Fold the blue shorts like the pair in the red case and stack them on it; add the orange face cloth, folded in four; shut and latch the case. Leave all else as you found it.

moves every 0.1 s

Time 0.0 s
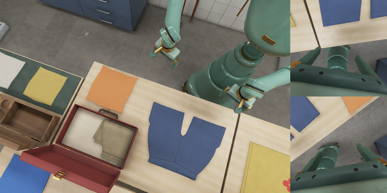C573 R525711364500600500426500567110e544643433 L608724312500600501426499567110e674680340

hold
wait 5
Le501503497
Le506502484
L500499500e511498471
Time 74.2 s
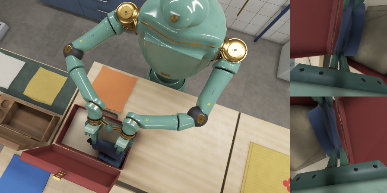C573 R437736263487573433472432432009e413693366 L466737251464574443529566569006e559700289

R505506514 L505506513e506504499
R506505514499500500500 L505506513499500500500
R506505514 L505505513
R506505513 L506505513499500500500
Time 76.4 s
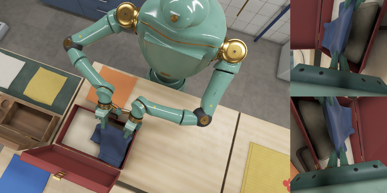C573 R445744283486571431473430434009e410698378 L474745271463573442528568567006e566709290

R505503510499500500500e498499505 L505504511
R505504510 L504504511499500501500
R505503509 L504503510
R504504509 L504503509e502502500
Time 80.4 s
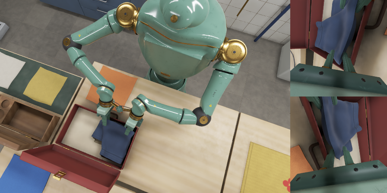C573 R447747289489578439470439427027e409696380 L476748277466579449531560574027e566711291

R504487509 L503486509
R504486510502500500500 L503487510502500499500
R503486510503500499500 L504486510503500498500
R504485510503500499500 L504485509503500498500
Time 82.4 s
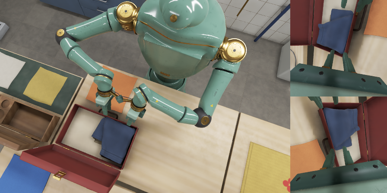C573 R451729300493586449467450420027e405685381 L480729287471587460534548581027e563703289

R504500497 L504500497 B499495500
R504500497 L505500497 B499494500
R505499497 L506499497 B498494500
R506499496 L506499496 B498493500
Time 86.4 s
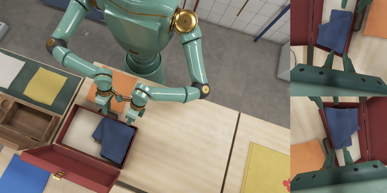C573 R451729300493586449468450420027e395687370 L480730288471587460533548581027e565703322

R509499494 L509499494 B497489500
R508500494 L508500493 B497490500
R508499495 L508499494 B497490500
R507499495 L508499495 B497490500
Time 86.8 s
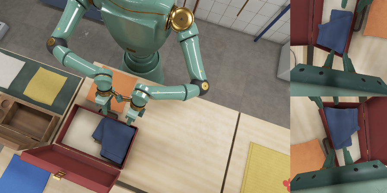C573 R451729300493586449468450420027e395687371 L480729288471587460533548581027e564702326

R507499496 L506499496 B498491500
R506500496 L506500496 B498493500
R506500496 L506500496 B498493501
R506499497 L506499497 B498494501
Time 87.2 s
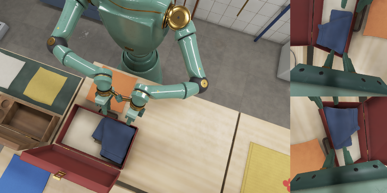C573 R451729301494586449468450420027e396687371 L480730288471587460533548581027e563702329

R504499497 L504499498 B498495500
R504500498 L504500497 B499496500
R503500499 L503500498 B499496500
R502500498 L502500499
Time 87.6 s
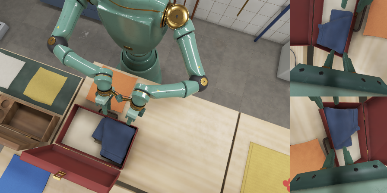C573 R451729301494586449468450420027e396687372 L480730288471587460533548581027e563702331

R501499500 L501499500 B500498500
hold
R500499500
hold
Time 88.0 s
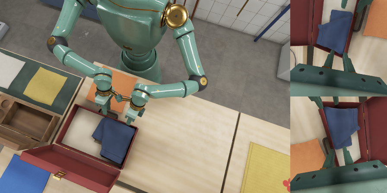C573 R450729301494586449468450420027e396687372 L480730288471587460533548581027e563702331

hold
hold
R495500508502500499523 L496500508502500499523
R491500516503500499500 L493500515504500499500
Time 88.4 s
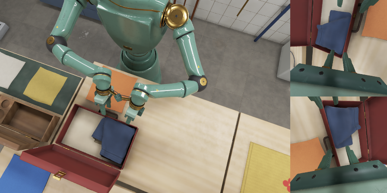C573 R449729303494587451467452419050e395687372 L479730290472588462533546582027e562701331

R488500520504500498500 L491500520504500498500
R487501523506500498500 L490500523505500498500
R486502525506500498500 L490500524506500497500
R486502526506500498500 L491500525507500497500
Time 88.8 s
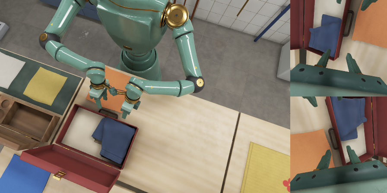C573 R443730313497590457466459415050e386687376 L475730300475592469535539585050e558700329

R485503527507500497500 L490501527507500497500
R485503528508500497500 L490504528507500497500
R485504528508500497500 L490505528507500497500
R485504528508500497500 L491505529508500497500
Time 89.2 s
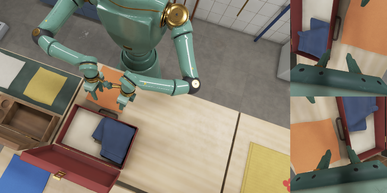C573 R437731325502594467465470412050e377686382 L470732312479595479536528589050e553698327

R488504529508500497500 L492504528508500497500
R490504529508500497500 L493505526508501497500
R492506528508500497500 L494507525508501497500
R493509527509500497500 L496510524508500497500
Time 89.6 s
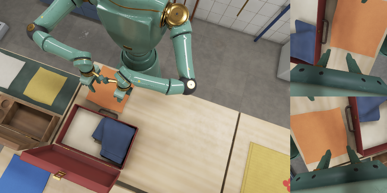C573 R433734337506597478463482409050e370686388 L468735324484598490538515591050e548697325

R494513526509500497500 L498513523508500497500
R495515524508500497500 L498515522507500497500
R496516522507500498500 L499516520507500497500e494512503
R497517521507500498500 L499516518506500498500
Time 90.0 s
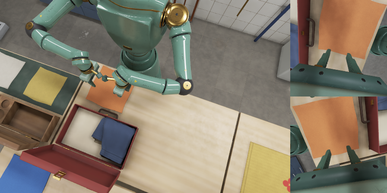C573 R431741347510599489463494407050e366689394 L467741333488599501538504592050e545700326

R498516518506500498500 L499515516505500498500
R499514515505500498500 L500513513505500498500
R499508509 L500507508
hold
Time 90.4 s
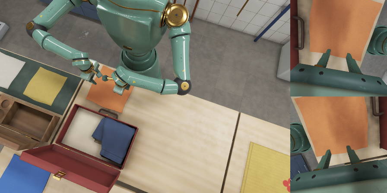C573 R430746352512599495463500407050e364692397 L467746337490599506538498592050e544703327

L500500501
hold
R500500501 L500500500
R501504501 L500505500
R501509501 L500511501
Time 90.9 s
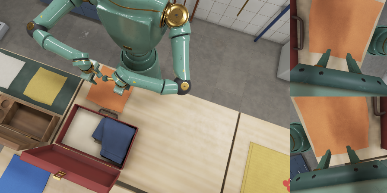C573 R430747352512599495463500407050e364693397 L467748337490599506538498593050e544704327

R500513501 L500515501
R499516502 L501516501
R499518501 L501517501
R499518500 L500517501
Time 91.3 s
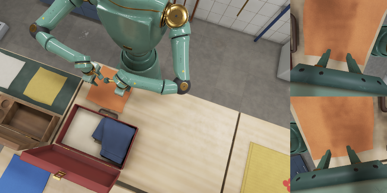C573 R430754353512599495463500407050e365697398 L467755338490599506538498592050e544709330

R499517500 L500517501
R500516501 L501517501
R500514501 L501514501
R500512501 L501511500
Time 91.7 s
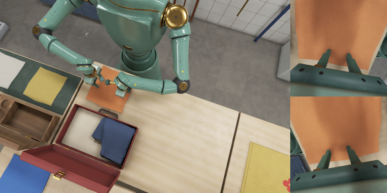C573 R430761353512599495463500407050e366702400 L467762338490599506538498592050e545713332

R500506501 L500506500
R500502501 L500502500
hold
hold
R500502501 L500503500
R500503501
L500504500
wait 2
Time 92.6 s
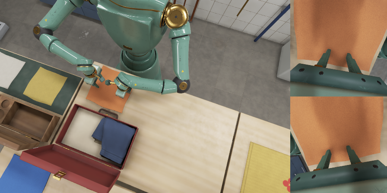C573 R430762353512599495463500407050e366703400 L467763338490599506538499592050e545714333

R500503501501500500497 L500503500500500500497
R500502501
R500502500500500500500
R500502500500500500497 L500503500501500500497
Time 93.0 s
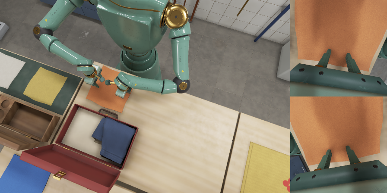C573 R430762353512599495463500407044e366703400 L467763338490599505538499593045e545714333

hold
R500502500500500500497 L500503500500500500497
hold
R500502500500500500497 L500503501501500500497
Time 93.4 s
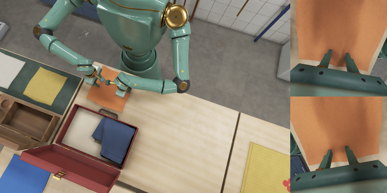C573 R430762353512599495463500407039e366703400 L467763338490599506538499593040e545714333

hold
R499502500500500500497 L501503500500500500497
hold
R500502500500500500497 L501503501500500500497
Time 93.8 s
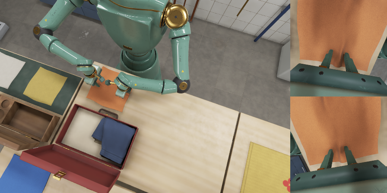C573 R430762353513599495463500407033e366703400 L467763338490599505538499593034e545714333

hold
R500502501500500500497 L500503500501500499497
hold
R499502500500500500497 L500503500500500500497
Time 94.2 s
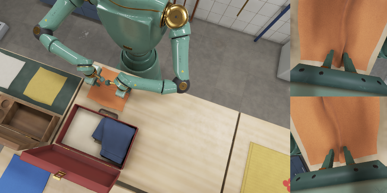C573 R430762353513599495463500407028e366703400 L467763338490599506538498593029e545714332

Re501505502
R500502500500500500497 L501503501500500500497
hold
R500502500500500500497 L501503500501500500497
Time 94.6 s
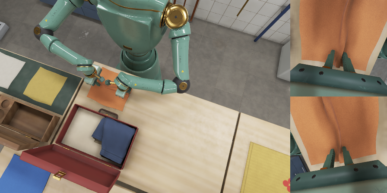C573 R430762353513599495463500407022e366704400 L467763338490599506538499593023e545714333

hold
R500502500500500500497 L501503500500500500497
hold
R500502500500500500497 L501503500500500499497
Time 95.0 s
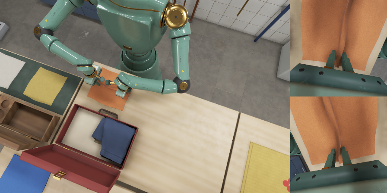C573 R430762353513599495463500407017e366704400 L467763338489599506538499593018e545714333

hold
R500502500500500500497 L500503500500500500497
hold
R499502500500500500497 L501503500501500500497
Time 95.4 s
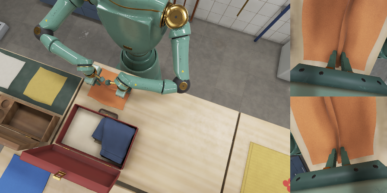C573 R430762353513599495463500407013e366704400 L467763338489599506538499593014e545714333

hold
R500502500500500500497 L501503500500500499497
hold
hold
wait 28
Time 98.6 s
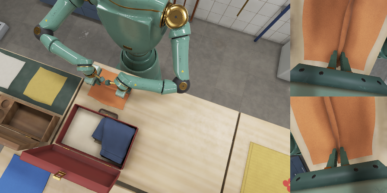C573 R430762353513599495463500407011e366704400 L467763338490599506538498593012e545714332

R500501500500500500497 L501502500500500500497
R501500500 L501500500500500500497e501503503
R501498500 L501498500500500500497
R501495500 L501495500
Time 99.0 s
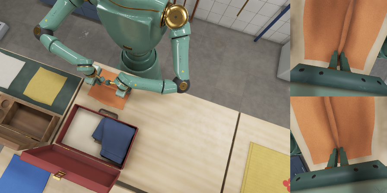C573 R430762353513599495463500407009e366703400 L467762338490599506538499593010e545714333

R500491499499500501497 L501491500499500500500
R499487498498500501500 L500488500498500501500
R499484498498500501500 L500484499497500501497
R499481498498500501500 L500481498497500501505
